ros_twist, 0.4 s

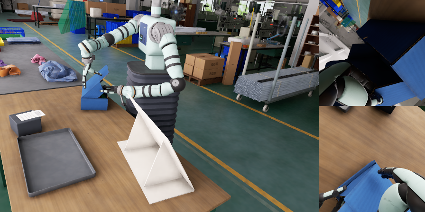R 393 140 989, -68 -1 -73, 73 3 -68, 81, tips 3 -9 102, 21 112 91, 3 118 96. L 358 166 934, 100 -4 -6, 4 100 1, 0, tips 13 -29 104, 17 -38 104, 3 -39 103. Base. Camera 479 1553 1462, -32 -86 -40, -95 30 10

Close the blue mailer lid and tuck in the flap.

right_twist: {linear: {x: 0.005, y: 0.043, z: -0.001}, angular: {x: -0.05, y: 0.09, z: -0.15}}
right_gripper: {position: 0.081}
right_thumb: {thumb_x: 0.000, thumb_y: 0.000, thumb_z: 0.000}
right_index: {index_x: 0.000, index_y: 0.000, index_z: 0.000}
right_middle: {middle_x: 0.000, middle_y: 0.000, middle_z: 0.000}
left_twist: {linear: {x: 0.000, y: 0.000, z: 0.000}, angular: {x: 0.00, y: 0.00, z: 0.00}}
left_gripper: {position: 0.000}
left_thumb: {thumb_x: -0.003, thumb_y: 0.000, thumb_z: -0.001}
left_index: {index_x: 0.000, index_y: 0.000, index_z: 0.000}
left_middle: {middle_x: 0.000, middle_y: 0.001, middle_z: -0.004}
cmd_vel: {linear: {x: 0.000, y: 0.000}, angular: {z: 0.000}}
